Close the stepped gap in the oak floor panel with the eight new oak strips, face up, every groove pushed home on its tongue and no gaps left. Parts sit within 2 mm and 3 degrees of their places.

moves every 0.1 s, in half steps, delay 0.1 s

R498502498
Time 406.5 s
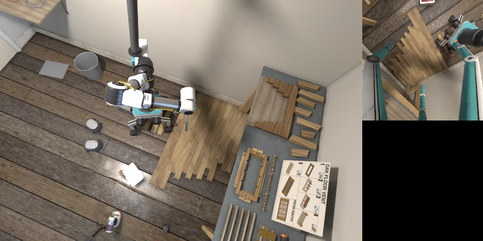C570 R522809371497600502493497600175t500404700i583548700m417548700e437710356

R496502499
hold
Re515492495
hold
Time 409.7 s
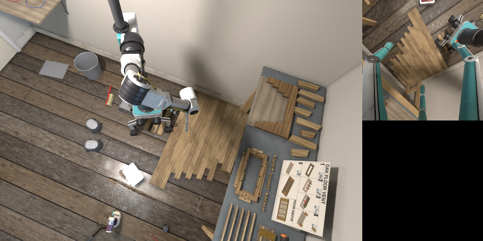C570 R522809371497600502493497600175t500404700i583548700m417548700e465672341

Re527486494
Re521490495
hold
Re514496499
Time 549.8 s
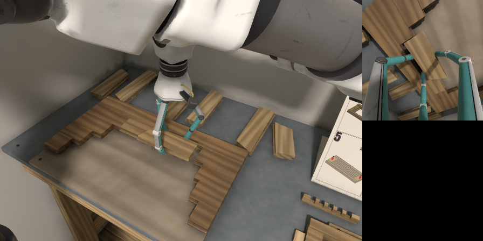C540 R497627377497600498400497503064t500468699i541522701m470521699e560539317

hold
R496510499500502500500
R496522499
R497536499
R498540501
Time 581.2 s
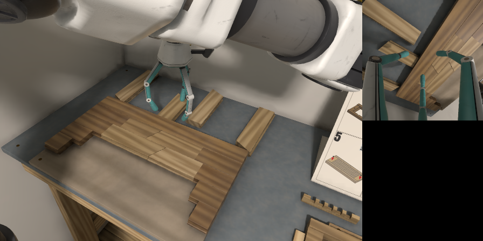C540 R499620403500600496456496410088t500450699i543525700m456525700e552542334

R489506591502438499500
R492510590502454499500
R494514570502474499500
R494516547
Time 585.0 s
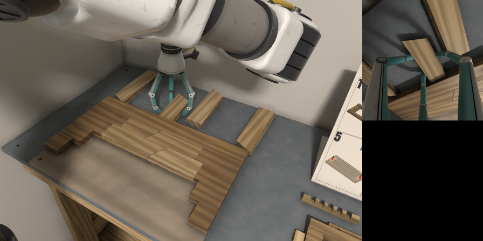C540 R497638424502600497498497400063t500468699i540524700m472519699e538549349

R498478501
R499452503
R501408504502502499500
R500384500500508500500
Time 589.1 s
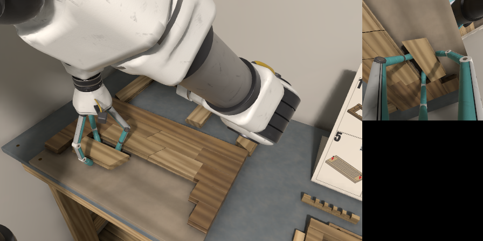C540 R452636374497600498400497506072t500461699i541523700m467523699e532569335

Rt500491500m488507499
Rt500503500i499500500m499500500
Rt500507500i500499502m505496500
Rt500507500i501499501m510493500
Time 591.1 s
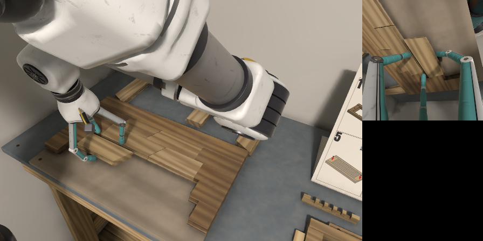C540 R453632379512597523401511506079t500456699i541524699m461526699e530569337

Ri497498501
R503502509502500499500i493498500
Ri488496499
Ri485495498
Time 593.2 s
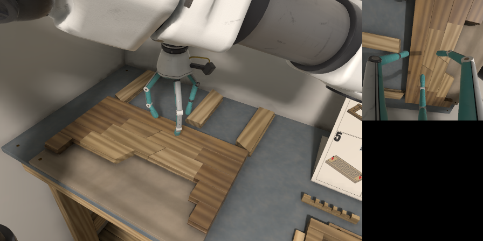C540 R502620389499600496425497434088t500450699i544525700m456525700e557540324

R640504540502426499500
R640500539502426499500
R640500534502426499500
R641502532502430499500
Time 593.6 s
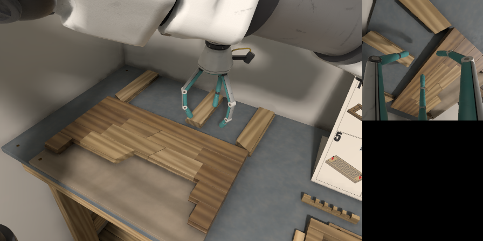C540 R527621396501600496460497408088t500450699i544525700m456525700e562534319

R637506531502440499500
R623508528502456499500
R601510521501472497500
R569512515501486497500
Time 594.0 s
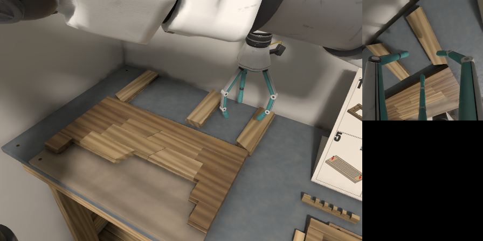C540 R551622402501600497493497400088t500450699i544525700m456525700e563531317

R544514510
hold
R507506502
hold
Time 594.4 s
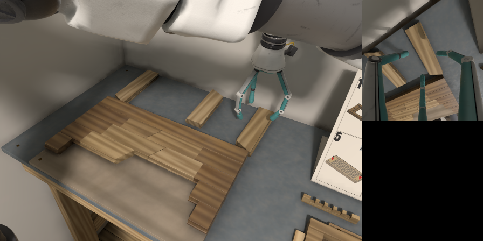C540 R559623404502600497497497400088t500450699i544525700m456525700e562531318

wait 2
R502522495500504500500
R504542492500508500500
R504560492500510500500
R499562498
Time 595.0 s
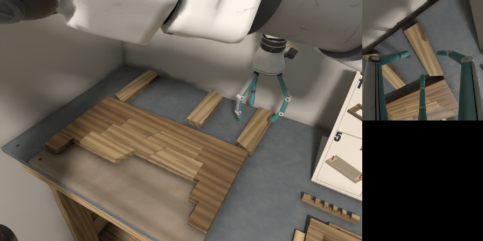C540 R559626403502600497495497400088t500450699i544525700m456525700e562533318

R498554501
R498542501
R500530500
R498522501
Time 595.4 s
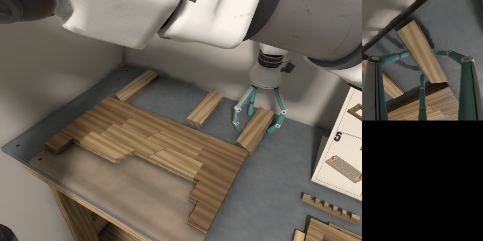C540 R559636403502600497492497400088t500450699i544525700m456525700e560536320

R498514501
hold
hold
hold
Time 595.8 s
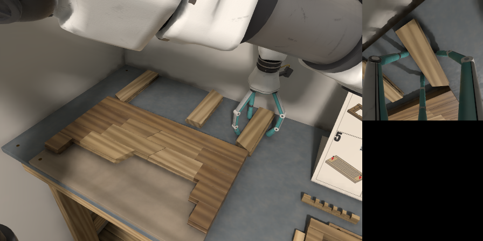C540 R559639404502600497492497400088t500450699i544525700m456525700e559538321

R497500499500502500500
hold
hold
R499500498
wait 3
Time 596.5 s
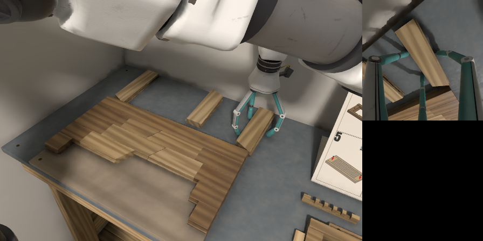C540 R559639403502600497491497400088t500450699i544525700m456525700e559538320

Rt500512500i489494500m511494500
Ri488493501
Rt500509500i482490497
Rt500506500i482490497m505498500
R497500499t500508500m507498499
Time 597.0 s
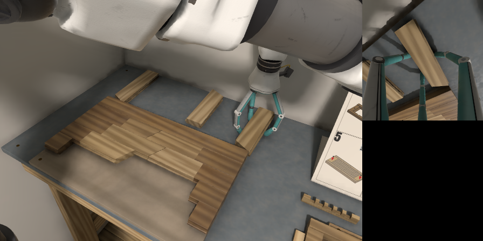C540 R559639403502600497491497400070t500459700i537521700m464519700e560538320

Rt500511500m511499499
Rt500513498m513500498
Rt500513498m515501498
R499500498t500511497m516503497
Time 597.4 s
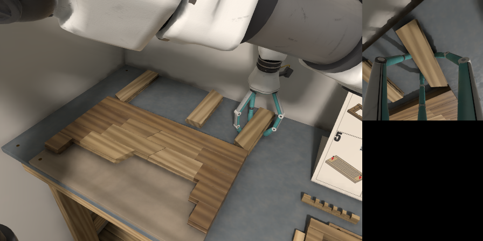C540 R559639403502600497491497400066t500463700i536523700m466518700e560538320

hold
hold
hold
hold
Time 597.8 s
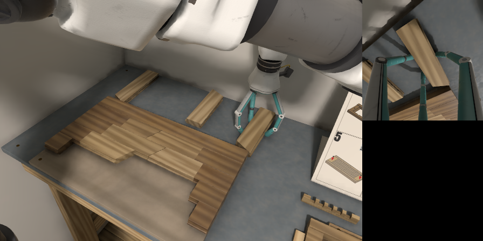C540 R559639403502600497491497400064t500468698i540524700m470520699e560538320

R499474503
R499446503
R492406496502508499500
R479388482500520500500
R446410458500540500500e529436457
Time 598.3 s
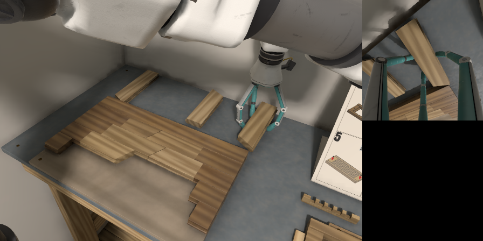C540 R559631404502600497490497401064t500468698i540523700m470520699e561535319

R413450436500558500500
R390488419498572501500
R384502415498578501500
R387506418498578501500
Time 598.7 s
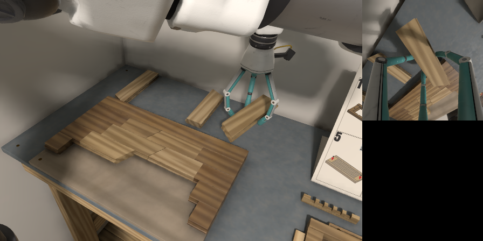C540 R547620395502600497462498408064t500468698i540523700m470520699e565527311

R387508418498578501500
R389510417498578501500
R390512414498580501500
R389514417498580501500
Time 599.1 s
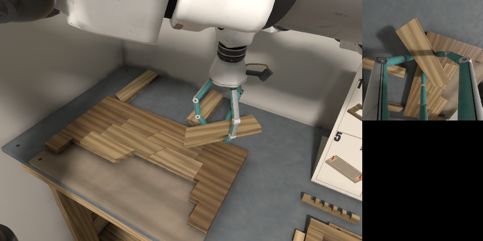C540 R527621380500600497425498434063t500468698i540523700m470520699e566525306

R387512418499580503500
R383512419499576503500
R381514420500572500500
R390516425500558500500
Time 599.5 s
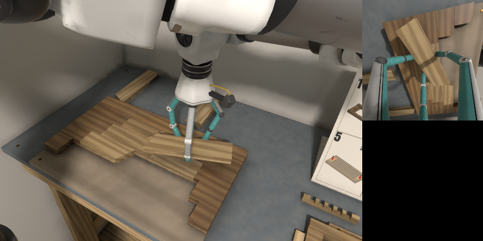C540 R507623367498600497403498475063t500468698i540523700m470520699e566528305

R404518435498540501500
R432520453498522501500
R453520470
R476516485
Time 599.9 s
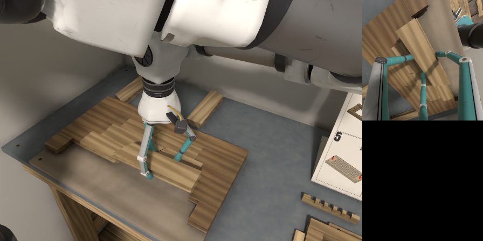C540 R490626356497600498400497503063t500469698i540523700m470520699e563536308

hold
hold
hold
R498510501
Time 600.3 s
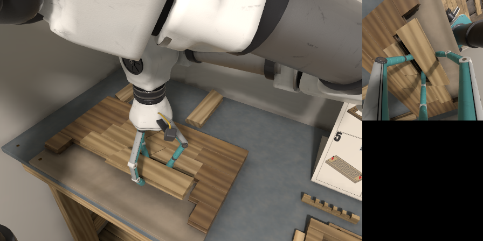C540 R487628354497600497400498504063t500469698i540523700m470520699e562539309

R498520501
R497534499500502500500e506488500
R499540498
R499534498
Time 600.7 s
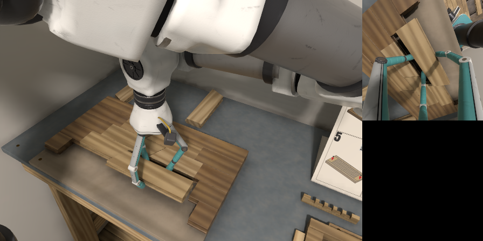C540 R487631354497600497400497504063t500469698i540523700m470520699e561540309

R499526498
R502514495
R504508494
hold
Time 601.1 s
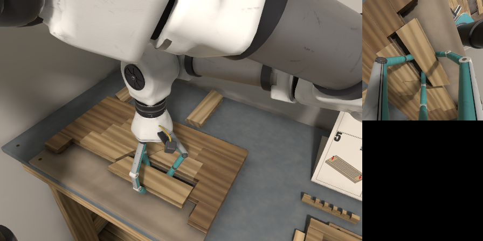C540 R487635353497600497400497505063t500469698i540523700m470520699e561541310

R503502497
hold
hold
hold
Rt500488501i501499499m489506500
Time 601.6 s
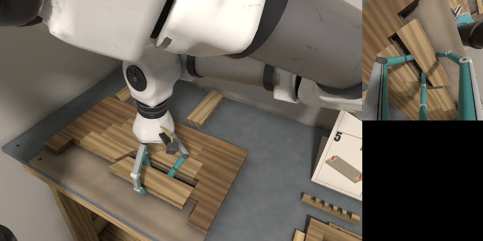C540 R488635353497600497400497505063t500469698i540524700m471521699e561540309

Rt500483501i501498498m485509500
Rt500483501i501497497m484510500
Rt500491499i501497497m491505499
Rt500502499i500499499m501499500
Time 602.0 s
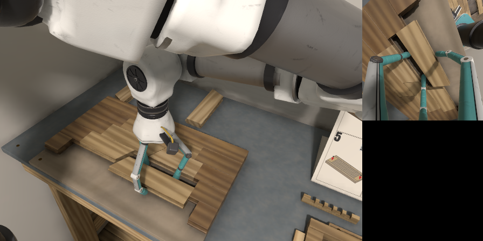C540 R488635353497600497400497505085t500453699i541523698m457529699e561540309

Rt500507499i499501501m506496500
Rt500507500i499502502
Rm504498500
hold
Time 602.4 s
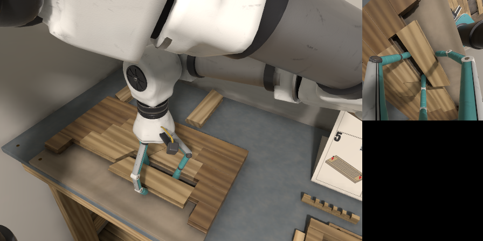C540 R488635353497600497400497505080t500457698i542523698m459527698e561540309

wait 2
R496496495514500493500
R494490489528498483500
R491486486539498477500i499500501
R492486490539500477500
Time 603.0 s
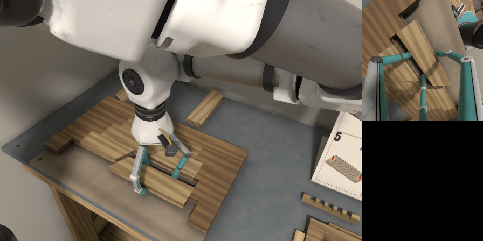C540 R488635353501600503400501504079t500458698i541524699m461526698e562540308

R499488503530500483500
R509494512517500489500
R515496524509500495500i498499499
R518500527i497498499
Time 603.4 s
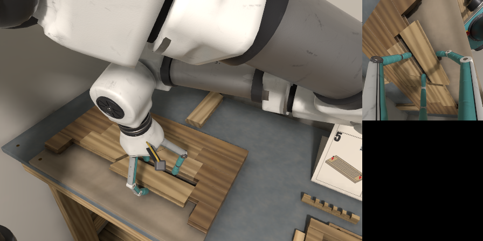C540 R489632354511597522401510505079t500458698i542524700m461526698e561543307

R516500526i496498498
R514500521i496498499
hold
Ri497497501
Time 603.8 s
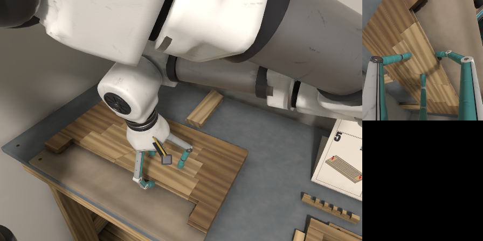C540 R492632359512597523401511505079t500458698i541524698m461526698e561541307

Ri494494502
Ri491492502
R501504502i489491501
R501504502t500493501i499499499m497498501
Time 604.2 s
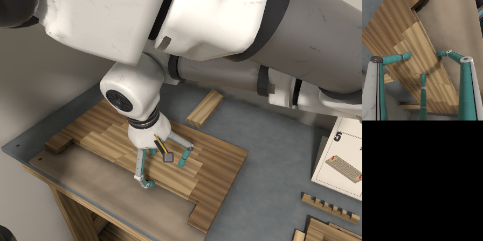C540 R492632359512597523401511505080t500458698i543525701m461526698e562541307

R495502493t500492501i500500498m496499501
R489496481
R483476476
R483454487498500501500m499500500
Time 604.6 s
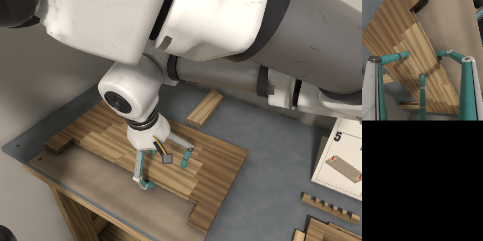C540 R492631357512597523401511505087t500450699i543525699m457525699e562541306

R480440533491496503500
R476440579479492508500i500500501e497484561
R470458622471484513500e481500588
R469476643468478516500e467510602
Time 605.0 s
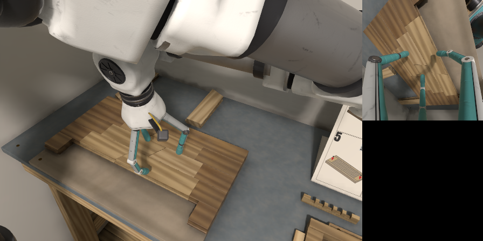C540 R488622363509598517400509502087t500450699i543525699m457525699e561541311

R465492655468474516500e454520613
R463498660473474514500
R463502662482472509500
R466506657493472505500
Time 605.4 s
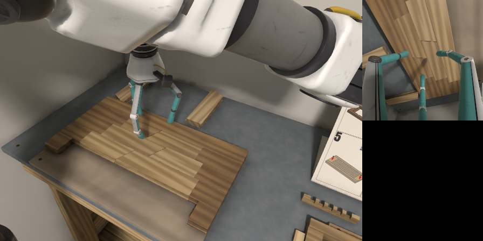C540 R482620388499600498401499486087t500450699i543525700m457525699e552546330

R468506652500472500500
R467504650502474499500
R464504652504474499500
R461504650504474499500
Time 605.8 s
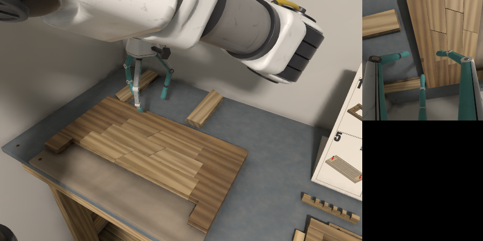C540 R477620414498600495405497470087t500450699i543525700m457525699e539549349

R461504650504474499500
R465502645504476499500
R470504628504484499500
R474510605504490499500
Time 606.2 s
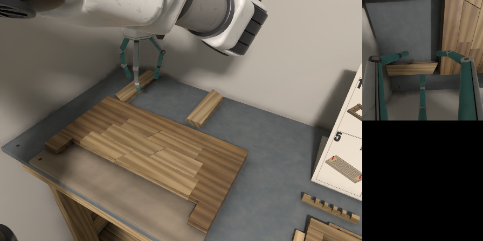C540 R471621440499600495410497456087t500450699i543525700m457525699e522547366

R481514575
R487516547
R494512524
hold
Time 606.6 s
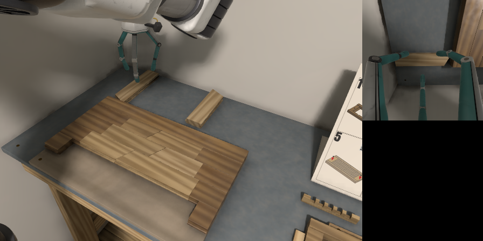C540 R468622453499600496412497453087t500450699i543525700m457525699e509543375

hold
hold
R496524499
R494544500
